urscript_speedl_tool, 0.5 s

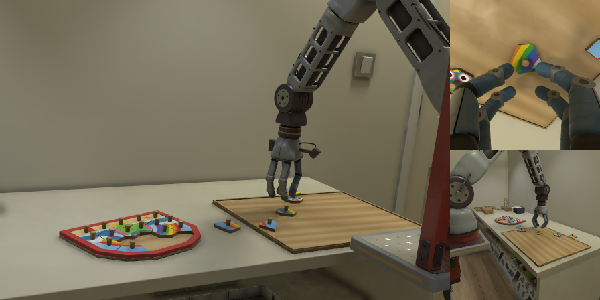R 191 415 1539, 0 100 0, -52 0 -86, 28, tips 18 -22 146, 18 22 146, -18 22 147, -18 -22 147. Camera 478, 2 20 98, 100 -9 0

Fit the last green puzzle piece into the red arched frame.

speedl(in_tool([0.001, -0.002, 0.027, 0.00, 0.01, -0.01]), a=5)
rq_move(205)
set_thumb([0.000, 0.006, 0.000])
set_index([0.000, -0.005, 0.000])
set_middle([0.000, -0.008, 0.001])
set_ring([0.000, 0.008, 0.001])
